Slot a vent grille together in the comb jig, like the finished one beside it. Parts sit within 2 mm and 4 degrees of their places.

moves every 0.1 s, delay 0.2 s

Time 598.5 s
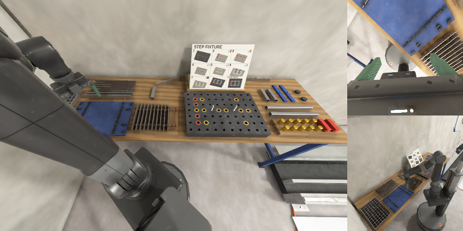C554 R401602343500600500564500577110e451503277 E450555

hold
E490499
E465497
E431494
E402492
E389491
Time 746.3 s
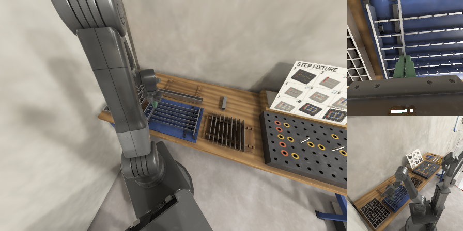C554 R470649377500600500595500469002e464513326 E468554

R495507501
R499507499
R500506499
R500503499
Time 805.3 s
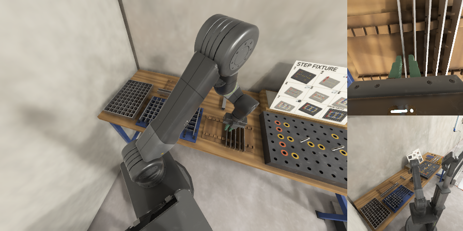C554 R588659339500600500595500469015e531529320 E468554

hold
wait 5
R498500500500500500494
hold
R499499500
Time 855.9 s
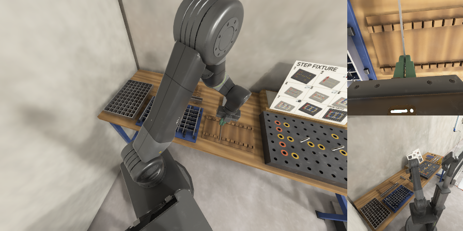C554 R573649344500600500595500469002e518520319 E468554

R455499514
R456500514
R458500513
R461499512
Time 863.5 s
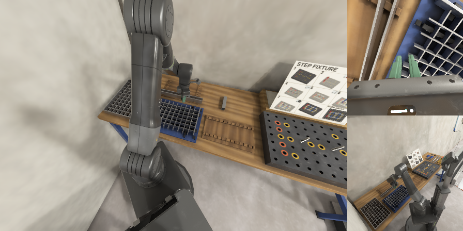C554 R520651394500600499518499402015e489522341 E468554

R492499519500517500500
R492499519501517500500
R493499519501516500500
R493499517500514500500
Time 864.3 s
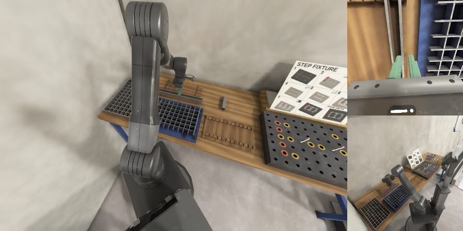C554 R514651410500600500474500404015e486528349 E468554

R499515500
R499514499
R499513498
R499510499
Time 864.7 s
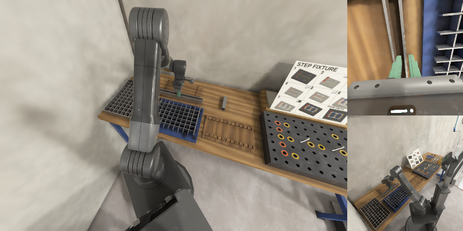C554 R513657411500600499470500405015e486531353 E468554

R500507499
R500503499
hold
hold
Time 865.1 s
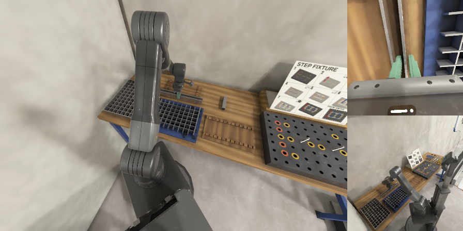C554 R513661411500600499470500405015e487534355 E468554

hold
hold
hold
R500499498
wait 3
R500499499500501500494
hold
hold
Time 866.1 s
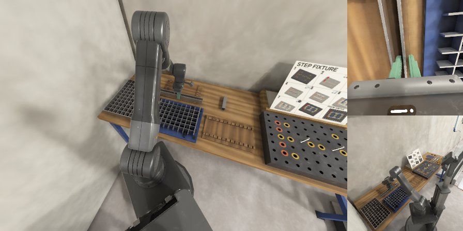C554 R513662411500600500470500405015e487534355 E468554

hold
R499499499501500500492
hold
hold
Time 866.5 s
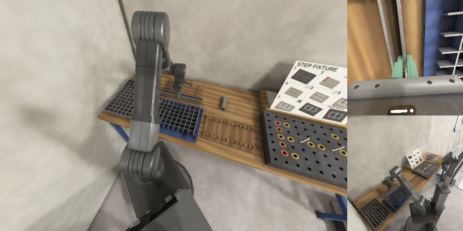C554 R513662411500600500469500405005e487534355 E468554

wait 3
R500496499
R500492499
R500485499
R500480499
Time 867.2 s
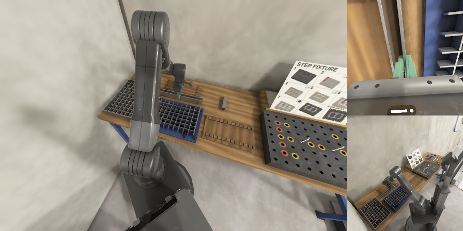C554 R513661411500600500469500405005e487533355 E468554

R500477499
R499478497
R497482492
R495487485
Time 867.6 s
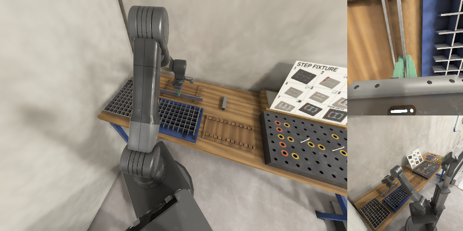C554 R513654411500600500469500405005e486530351 E468554

R492492476
R490496470
R490499471
R492499477
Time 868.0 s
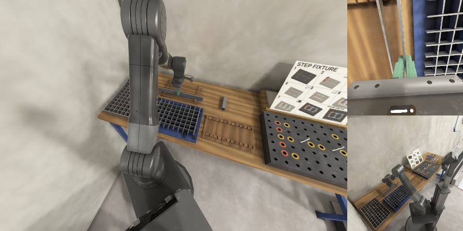C554 R511649406500600500469500405005e484525345 E468554

R495502484
R497504491
R499505496
R500505498
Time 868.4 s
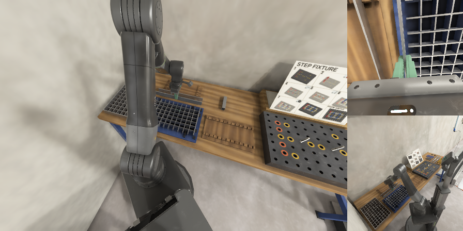C554 R508649396500600500469501405005e483521340 E468554

R500503498
hold
hold
hold
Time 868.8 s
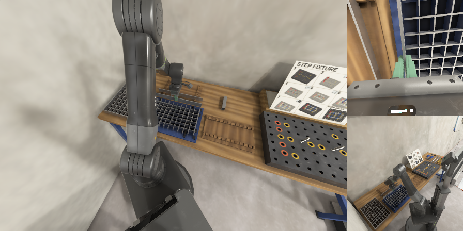C554 R508651395500600500469500405005e483522341 E468554

R500500500
R500502500
R500503499
R499504499
R499505499
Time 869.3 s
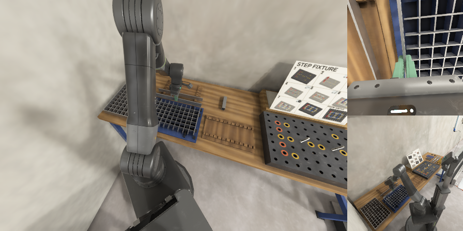C554 R508652395500600500469500405005e483522341 E468554

R499505499
R500505499
R500504499
R500504498
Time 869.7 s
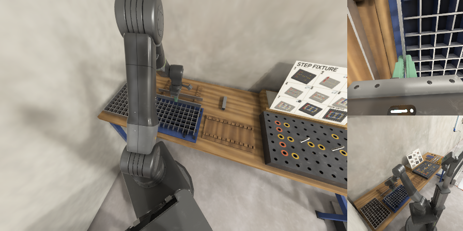C554 R508654395500600500469500405005e483523343 E468554

R499504498
R499503498
R499503499
R500503499
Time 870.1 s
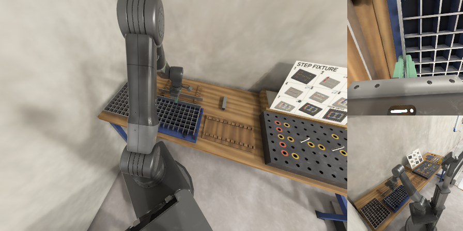C554 R508657395500600500469500405005e483524345 E468554

R500503499
R500503499
R499504499
R499505499499500499500
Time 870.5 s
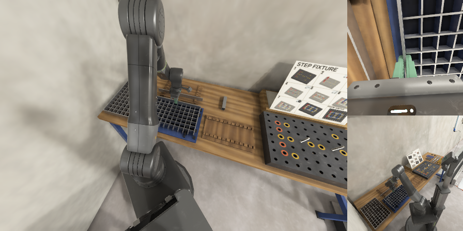C554 R508659395500600500469500405005e484525346 E468554

R499504499
hold
R499504499
hold
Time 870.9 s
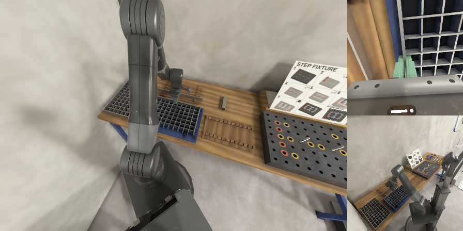C554 R508660395500600500469500405005e484526347 E468554

hold
R499502499
R500501499
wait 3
R500500499
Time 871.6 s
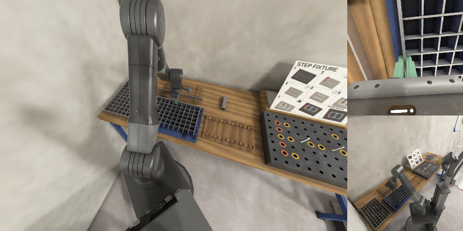C554 R508660395501600499469499405005e484526347 E468554

hold
R499501499
R499500499501500501500
R499500499
hold
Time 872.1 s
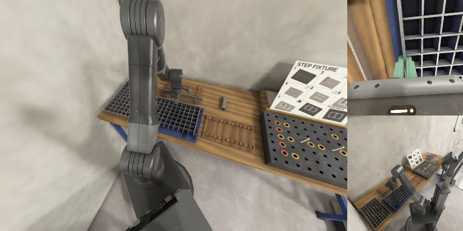C554 R508661395501600499469499405005e484526347 E468554

hold
R499500499500500501514
R499500499500500501512
hold
hold
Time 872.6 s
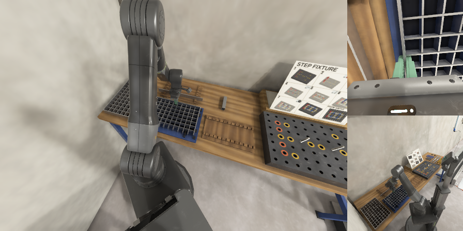C554 R508661395501600499469499405005e484526347 E468554

hold
hold
hold
hold
R500496499
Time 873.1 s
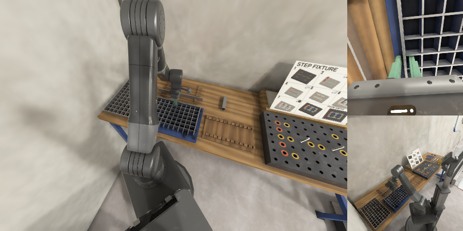C554 R508661395500600499469499405017e484526347 E468554

R500491499
R499484498
R499479499
R502480506
R505483514
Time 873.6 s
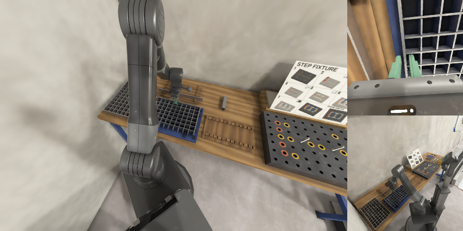C554 R508657395500600499469500405017e483524345 E468554

R509490525500500500500
R511496534
R512500537
R510500533
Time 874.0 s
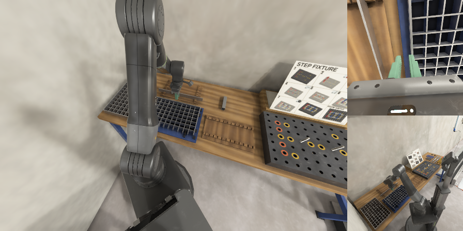C554 R510650401500600500469500405017e484524344 E468554

R507504524
R505509516
R503514507501500500500
R501516502
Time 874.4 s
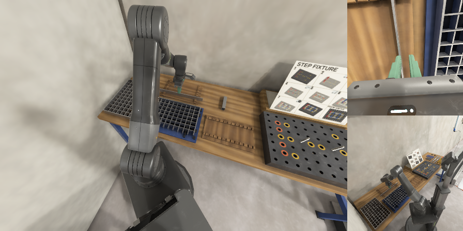C554 R514651415500600499469499405017e486531352 E468554

R500515499
R499514499
R499511498
R500507499
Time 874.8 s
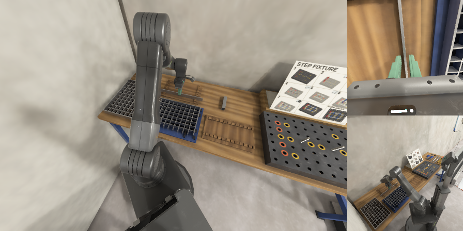C554 R515658418500600500469500405017e487535356 E468554

R500503499
hold
hold
hold
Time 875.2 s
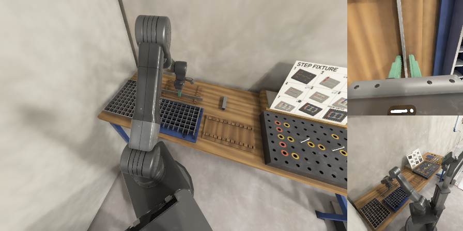C554 R515662418500600500469500405017e488537358 E468554

R500499499500500500493
hold
hold
hold
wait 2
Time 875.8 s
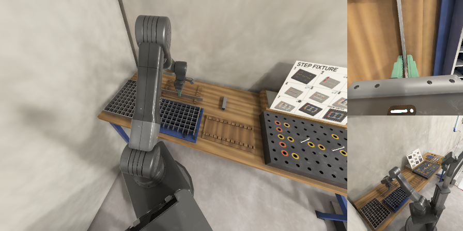C554 R515662418500600500469500405009e488537358 E468554

R499499498500500500491
hold
hold
R500499499
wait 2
R500496499
R500492499
R500485499
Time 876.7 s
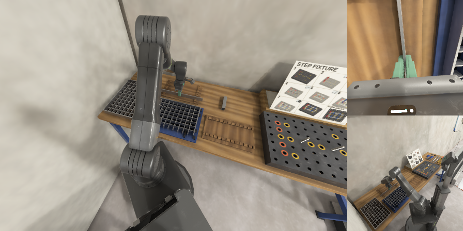C554 R515662417500600500469500405005e488537358 E468554

R499480499
R499476499
R499476498
R498479493
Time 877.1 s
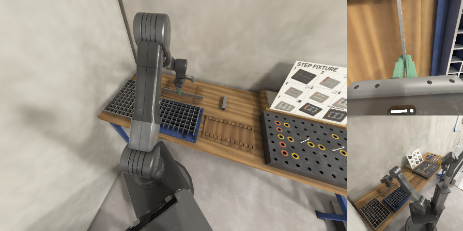C554 R515657417500600500469500405005e487534356 E468554

R496484487
R493490477
R490496468
R487498461
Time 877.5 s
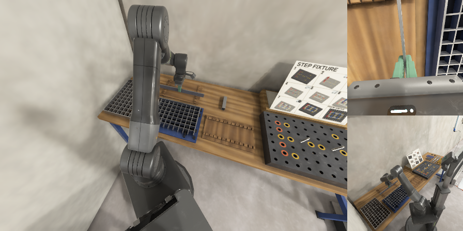C554 R514648415500600500469500405005e486529350 E468554

R485499458
R486498457
R487498457
R487498457500500501500
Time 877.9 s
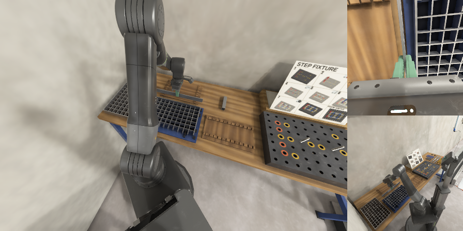C554 R509647400500600500469500405005e483522341 E468554

R486499457
R485499457
R485499457
R486498457
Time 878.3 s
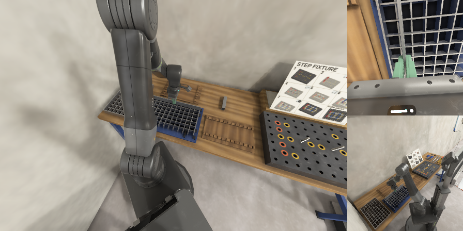C554 R504647382500600500469500405005e480515330 E468554

R486498457
R486499458
R486500459
R486500460500500501500
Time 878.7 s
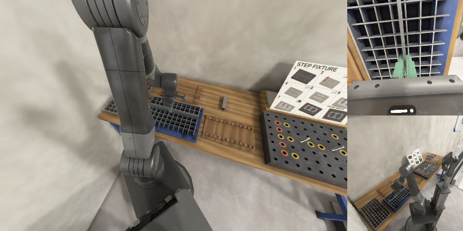C554 R498647364500600500469500405005e477510319 E468554

R487499463
R490499470
R492500477
R495503486
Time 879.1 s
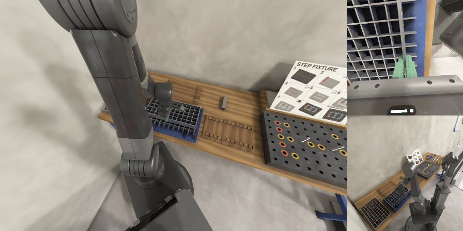C554 R492647347499600501469500405005e475506308 E468554

R497505492
R498506497
R499505499
R500503500
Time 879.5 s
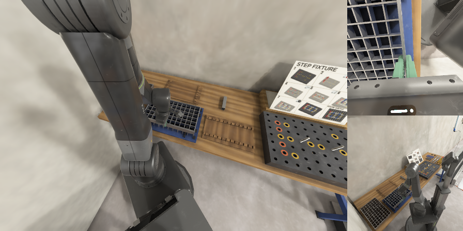C554 R490648341499600500469500405005e474506306 E468554

hold
hold
hold
hold
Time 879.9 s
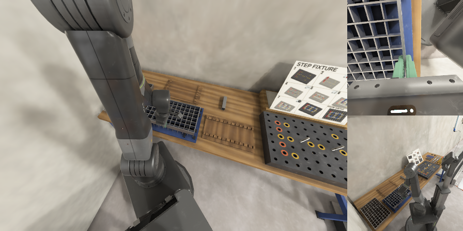C554 R490650340499600500469500405005e474506308 E468554

hold
R499500500
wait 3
R500501500
R500503501
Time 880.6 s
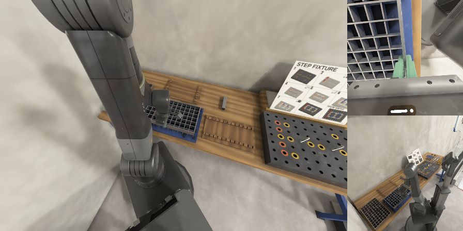C554 R490650340499600500469500405005e474506308 E468554

R500505501
R499506500
R499506500
R500505500
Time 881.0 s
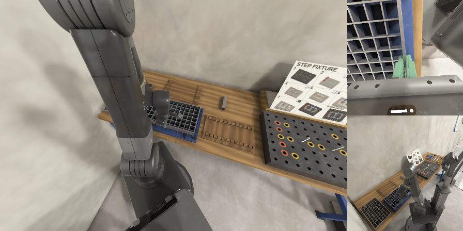C554 R490652341499600500469500405005e474507311 E468554

R500505500
R500506499
R500505500
R500504501
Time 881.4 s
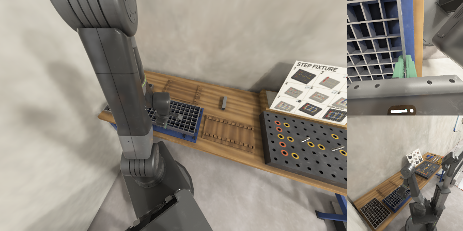C554 R490655341499600500469500405005e474508315 E468554

R500503500
R500503500
R500503500
R500503500
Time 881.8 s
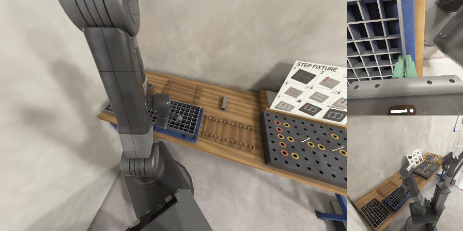C554 R490657341499600500469500405005e474510319 E468554

hold
R500501500
R500501500
R500502500
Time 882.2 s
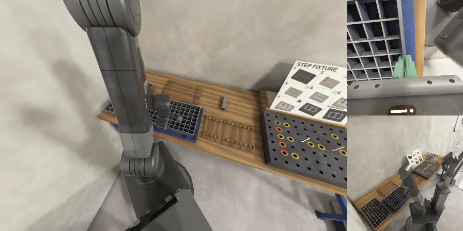C554 R490658341499600500469500405005e474510321 E468554

R500503500
R500503500
R500503501
R500503501500500498500
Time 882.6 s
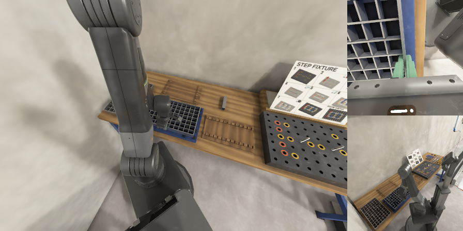C554 R490659341498600500469500405005e474511323 E468554

R500503501
R500503501
hold
hold
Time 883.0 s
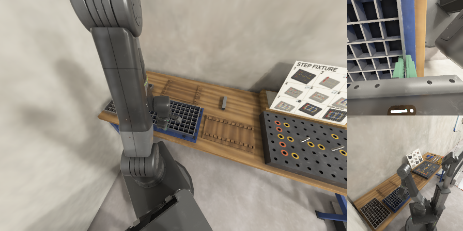C554 R490660341500600500469500405005e474512325 E468554

R500501501500500500514
R500501501500500500512
hold
hold
hold
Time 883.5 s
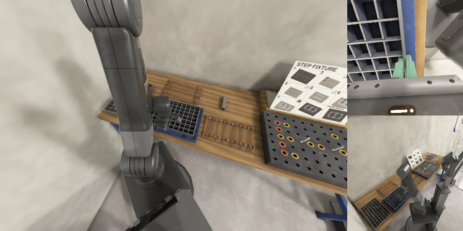C554 R490661341500600499469499405005e474512326 E468554

hold
hold
hold
R499496499
R500492499
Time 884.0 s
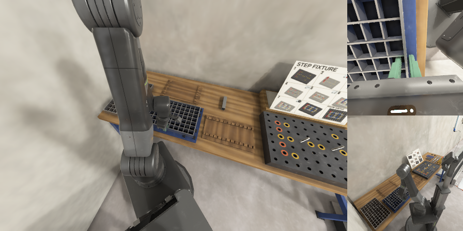C554 R490661341500600500469500405017e474513326 E468554

R500485499
R500479499
R499476500
R499475501500500500503
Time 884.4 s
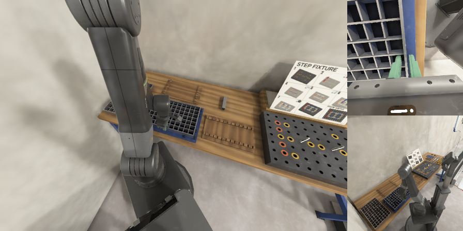C554 R490658341500600500469500405017e474510320 E468554

R496476505
R492477510500500500512
R486476519
R480474525500500500508
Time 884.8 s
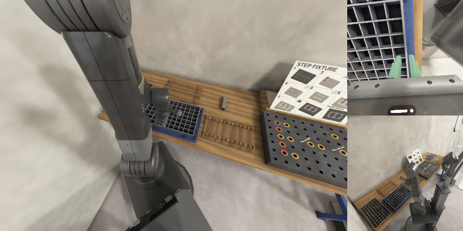C554 R490647342500600500469500405017e474505305 E468554

R477473529
R476472531500500500509
R476472531
R476473531500500500508
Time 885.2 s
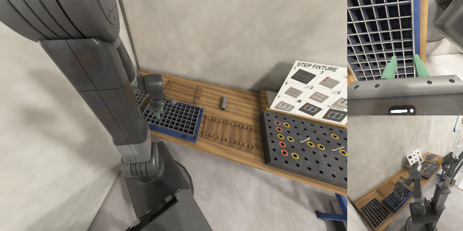C554 R482636352500600500469500405037e472504297 E468554

R477474529
R479476527500500501505
R483480522
R486484517
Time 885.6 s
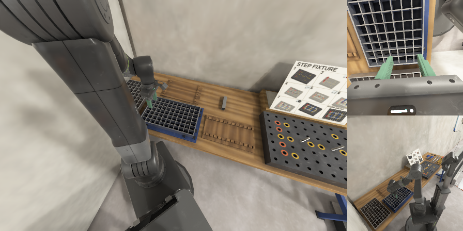C554 R472624365501600500469500405054e470504296 E468554

R491489511
R495493507
R498497503
R499499501501500500504
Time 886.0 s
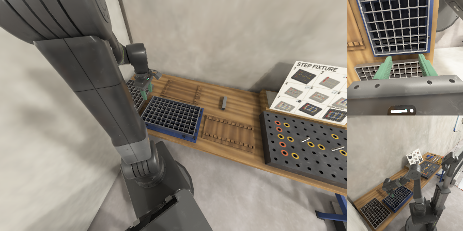C554 R466617373500600500469500405059e469504298 E468554

hold
hold
hold
R500499499500500500497
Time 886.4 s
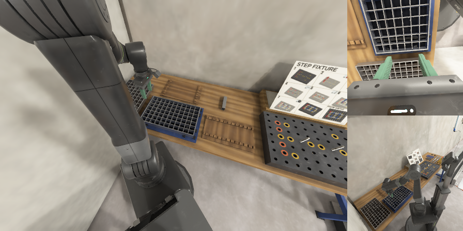C554 R465617374500600500469500405062e469504298 E468554

hold
hold
hold
hold
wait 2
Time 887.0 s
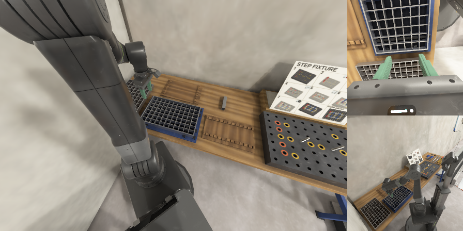C554 R466616374500600500469500405060e469504298 E468554

hold
hold
hold
hold
